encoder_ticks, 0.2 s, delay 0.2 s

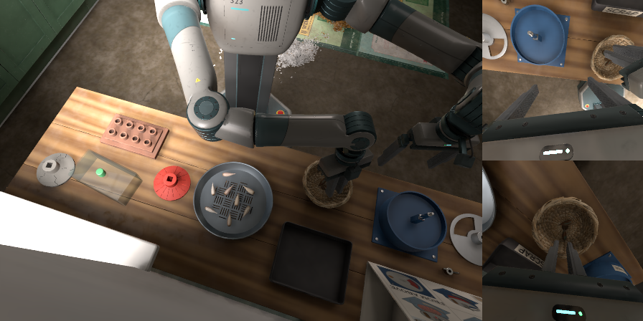R joints 83 -14 -82 75 -112 91 64, 579 260 60, 22 10 -97, -40 92 0, 21. L joints 72 64 -49 110 91 -116 43, 521 434 158, 0 0 -100, 0 -100 0, 128. Torso joints 602. Base. Camera 847 -25 851, -40 1 -91, -4 100 2
2995,1884,1116,2898,777,3087,2773,21,2867,2780,1491,3304,3084,731,2542,128,602,0,0,2048

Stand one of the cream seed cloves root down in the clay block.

3018,1962,1168,2861,907,3186,2851,21,2865,2780,1490,3304,3083,733,2542,128,603,0,0,2048
